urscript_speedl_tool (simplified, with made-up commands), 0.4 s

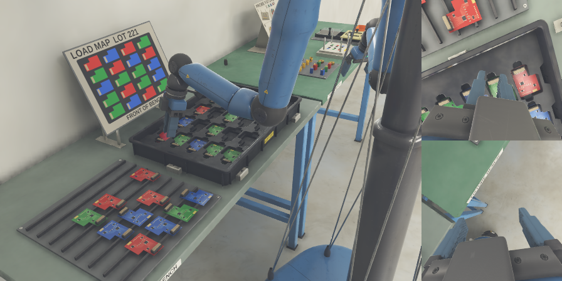R 573 615 1548, -8 90 43, 98 0 20, 94. L -164 632 1131, -24 97 -10, -40 -1 92, 25. Base. Camera 729, -2 51 86, 100 4 0

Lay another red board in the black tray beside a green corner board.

right: speedl(in_tool([0.000, 0.000, 0.000, 0.00, 0.00, 0.00]), a=5)
right: rq_move(0)
left: speedl(in_tool([0.114, -0.137, 0.031, 0.18, 0.00, -0.68]), a=5)
left: rq_move(188)
set_base([0.000, 0.000, 0.000])
